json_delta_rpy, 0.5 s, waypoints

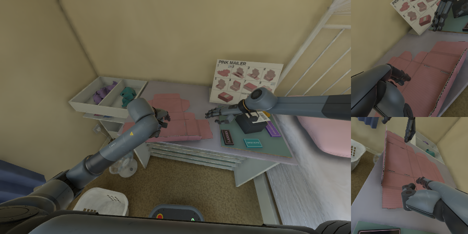R 544 -241 857, -5 -8 -100, 48 87 -10, 48, tips 51 84 80, 33 143 96, 6 153 101, -22 144 97. L 491 90 882, -4 1 -100, -95 32 4, 96, tips 17 13 122, 29 -105 124, 6 -107 124, -18 -107 121. Base. Head 3 48. Camera 129 4 1361, 67 4 -74, 5 -100 0

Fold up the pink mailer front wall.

{"right": {"position": {"x": 0.1, "y": 0.2, "z": 0.2}, "grip": 0.51, "thumb": {"thumb_x": -7.8, "thumb_y": -1.9, "thumb_z": 5.0}, "index": {"index_x": 0.4, "index_y": 0.3, "index_z": 0.9}, "middle": {"middle_x": 0.0, "middle_y": -0.4, "middle_z": 0.6}, "ring": {"ring_x": -0.1, "ring_y": -0.3, "ring_z": 0.2}}, "left": {"position": {"x": -8.7, "y": -7.0, "z": -7.6}, "rotation": {"roll": 0.0, "pitch": -0.5, "yaw": 8.0}, "grip": 0.83, "thumb": {"thumb_x": 0.1, "thumb_y": -11.0, "thumb_z": 1.3}, "index": {"index_x": -1.2, "index_y": 11.7, "index_z": 0.6}, "middle": {"middle_x": 0.0, "middle_y": 14.2, "middle_z": 0.0}, "ring": {"ring_x": 1.1, "ring_y": 12.5, "ring_z": 0.1}}, "base": {"forward": -0.1, "left": 0.0, "turn_left": 0.0}, "head": {"pan": 0.2, "tilt": 0.0}}
